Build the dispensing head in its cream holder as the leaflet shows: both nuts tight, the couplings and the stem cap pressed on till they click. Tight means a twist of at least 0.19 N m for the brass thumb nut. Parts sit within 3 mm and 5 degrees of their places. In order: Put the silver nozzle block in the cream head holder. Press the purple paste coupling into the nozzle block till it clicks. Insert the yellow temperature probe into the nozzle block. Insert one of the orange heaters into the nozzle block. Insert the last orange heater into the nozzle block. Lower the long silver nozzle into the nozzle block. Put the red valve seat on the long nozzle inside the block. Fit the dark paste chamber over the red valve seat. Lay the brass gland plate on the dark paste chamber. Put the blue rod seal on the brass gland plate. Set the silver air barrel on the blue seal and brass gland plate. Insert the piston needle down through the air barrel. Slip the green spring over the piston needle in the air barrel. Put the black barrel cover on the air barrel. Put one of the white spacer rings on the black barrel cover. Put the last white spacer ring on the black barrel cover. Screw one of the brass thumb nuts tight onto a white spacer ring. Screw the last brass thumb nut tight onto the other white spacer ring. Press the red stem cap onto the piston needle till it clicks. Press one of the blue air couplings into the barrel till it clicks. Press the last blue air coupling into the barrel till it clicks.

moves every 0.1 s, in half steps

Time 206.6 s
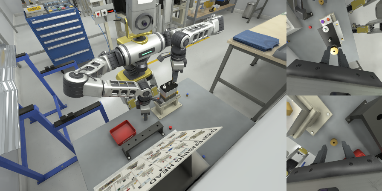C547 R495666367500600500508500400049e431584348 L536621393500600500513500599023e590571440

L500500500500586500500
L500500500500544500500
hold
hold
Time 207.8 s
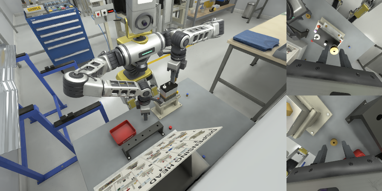C547 R495666367500600500508500400049e431583348 L536621393500600500556500583034e591575438

hold
hold
L500500500500494500500
L500500500500456500500
L500500500500416500500
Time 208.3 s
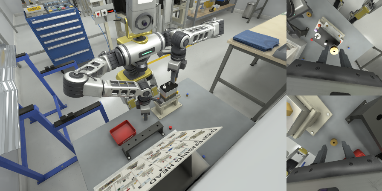C547 R495666367500600500508500400049e431583348 L536621393500600500545500589034e591574439

L500500500500396500500
L500500500500394500500e492470515
L500500500500392500500
L501496502500398500500
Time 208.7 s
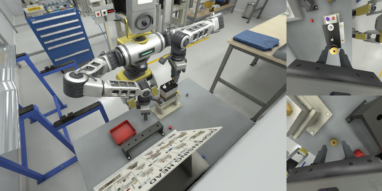C547 R495667367500600500508500400049e431584348 L536621393500600500480500598034e589569441

L506482505499436503500
L518468509497474503500
L545484517494486508500
L571514519492484513500e560526569
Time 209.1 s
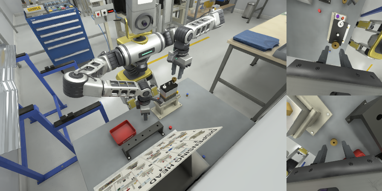C547 R495666367500600500508500400049e431584348 L538617394499600498442501582034e592567448

L573550498490484514500
L558570471491486511508
L541582451492488509500
L534584443492488509500
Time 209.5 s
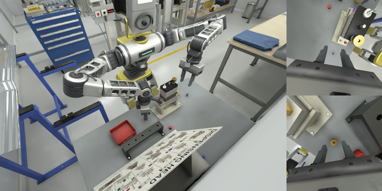C547 R495666367500600500508500400049e431583348 L552628392490599491433500574042e601577455

L530586442492490509500
L530586442492490507500
L528586443492490507500e502544479
L527586447494490506500
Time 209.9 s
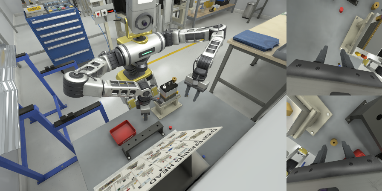C547 R495666367500600500508500400049e431583348 L560649379484597484427500568042e603588450

L519580460495492504500
L511568475496496501500
L505540488
hold
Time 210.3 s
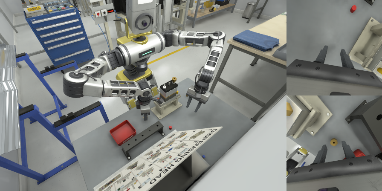C547 R495666367500600500508500400049e431584348 L563663373483597481424500565042e603595447

hold
hold
L500500500
R500502500
R503514501
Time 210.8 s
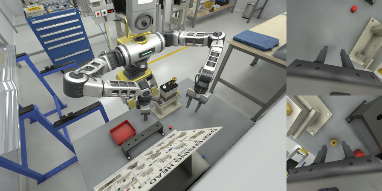C547 R495667367500600500508500400049e431584348 L563663373483597481424500565042e603595447

R503526501
R500530500
R500526500e506522494
R501516502
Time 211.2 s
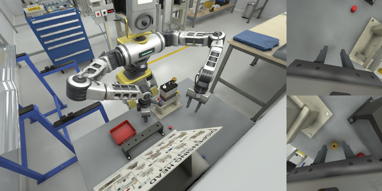C547 R495673367500600500508500400049e433587346 L563663373483597481424500565042e603595447

hold
hold
hold
R499500498500500500460
R499500498500500500460
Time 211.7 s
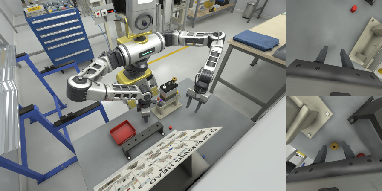C547 R495673367500600500508500400047e433588346 L563663373483597481424500565042e603595447

R500500500500500500460
R500500500500500500490
R500486500500500500490
R502462499500500500490
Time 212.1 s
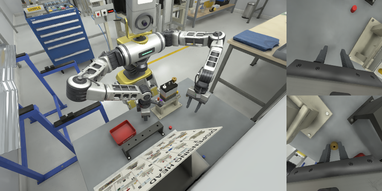C547 R495672367500600500508500400025e432587346 L563663373483597481424500565042e603595447

R502436499
R500414500
R498402501
R501398502e479456521
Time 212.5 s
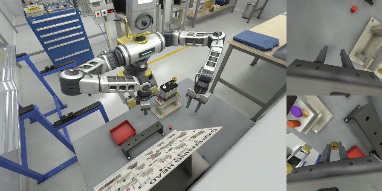C547 R495658367500600500508500400025e427581349 L563663373483597481424500565042e603595447

R503400501e486456521
R503398503e490460520
R508400512e499460517
R516404524500500500500e514456517
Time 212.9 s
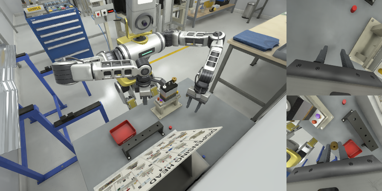C547 R496633368500600500508500400025e425572354 L563663373483597481424500565042e603595447

R529414537e531452517
R540428548
R558442551
R575456545
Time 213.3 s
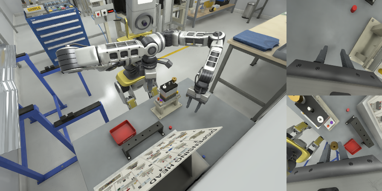C547 R504617378500600500507500400025e435562357 L563663373483597481424500565042e603595447

R582472535
R580486521e578478515
R557496509
R528498504
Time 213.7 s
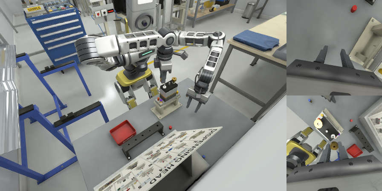C547 R520613383499600500507500400025e451557361 L563663373483597481424500565042e603595447

hold
hold
hold
R504502499
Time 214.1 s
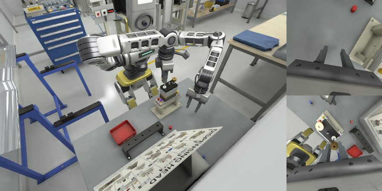C547 R521613383500600500507500400025e452557361 L563663373483597481424500565042e603595447

R509506501
R507508502
R504510501
R500510500
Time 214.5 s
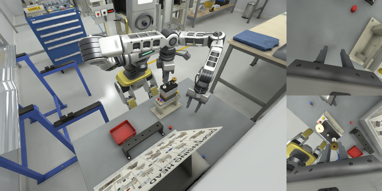C547 R522614383500600500508500400025e453557361 L563663373483597481424500565042e603595447

R500510500
R500510500
R500510500
R500510500
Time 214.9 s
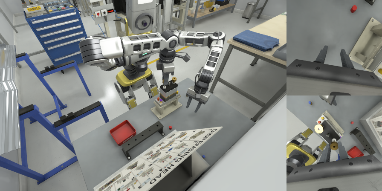C547 R522617384500600500507500400025e454558360 L563663373483597481424500565042e603595447

R500510500
R500506500
hold
hold
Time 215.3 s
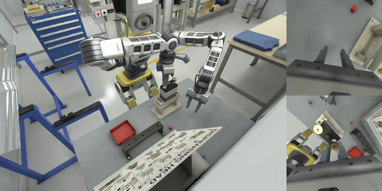C547 R522618383500600500507500400025e454558360 L563663373483597481424500565042e603595447

R500508500
R500516500500508500500
R500514500500542500500
R500506500500580500500e498474520
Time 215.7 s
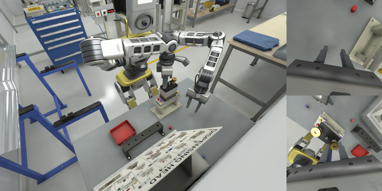C547 R522620384500600500495500400025e454558360 L563663373483597481424500565042e603595447

R500502500500598500500
R500502500498602501500
R500502500501602502500
R500502500501602502500e500468534
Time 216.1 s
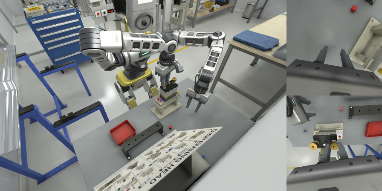C547 R522620384500600500429500430025e453552365 L563663373483597481424500565042e603595447

R500502500500602500500
R500502500500602500500
R500502500501602502500
R500502500501602502500e504480526
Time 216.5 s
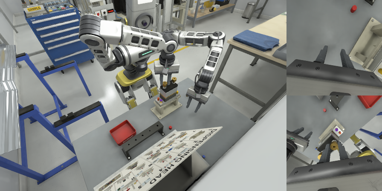C547 R522620384500600500400500497025e453545373 L563663373483597481424500565042e603595447

R500502500500602500500e502494508
R500502500501602502500
R500502500501602502500
R500502500501596502500
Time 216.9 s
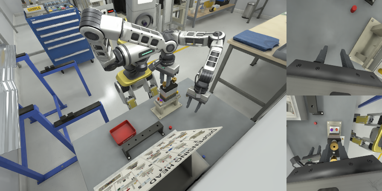C547 R522620384500600500432500573025e454542377 L563663373483597481424500565042e603595447

R500502500501562502500
hold
hold
hold
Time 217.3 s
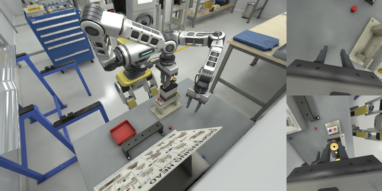C547 R522620384500600500446500584025e455540381 L563663373483597481424500565042e603595447

R500500500500498500510
R500500500500492500509
R500498500500454500500
R500500500500414500500
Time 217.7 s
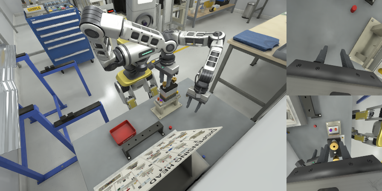C547 R522620384500600500436500576034e454541379 L563663373483597481424500565042e603595447

R499500498500396500500
R499500498500392500500
R500500500500392500500
R500500500500392500500
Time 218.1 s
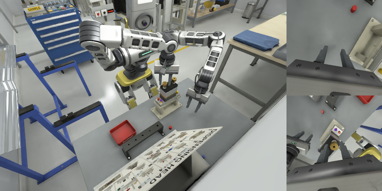C547 R522620384500600500400500509034e453548369 L563663373483597481424500565042e603595447

R500500500500392500500
R500500500499392498500
R500500500499392498500
R500500500500392500500e503528476
